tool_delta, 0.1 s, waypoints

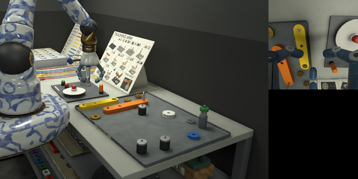R -190 400 1239, 0 100 0, -2 0 100, 49, tips 0 -32 133, 28 16 133, -28 16 133. Base. Camera 499, 1 32 95, 100 -3 0

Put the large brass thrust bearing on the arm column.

R463359550500500501499t500500500i500500500m500500500
